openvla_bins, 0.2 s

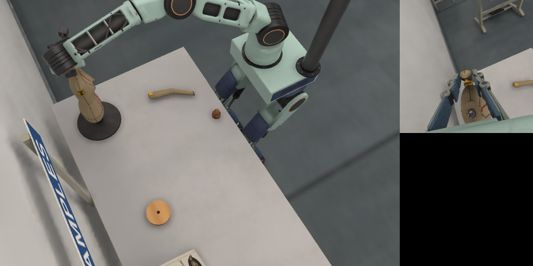R -431 -244 1220, -23 -19 96, 94 -30 17, 32. Base. Camera 1344, 1 -42 -91

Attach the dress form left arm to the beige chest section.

129 128 128 128 128 128 41 128 128 128
